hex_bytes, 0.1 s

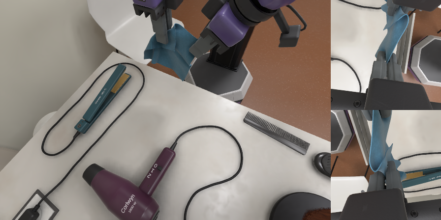R -34 258 327, 0 100 0, -53 0 -85, 8. L 42 257 274, -46 84 29, 53 0 85, 5. Camera 1241, -10 89 44, 99 12 0

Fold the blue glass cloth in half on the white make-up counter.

800800800800800800F8F8118077D0806793802FFF
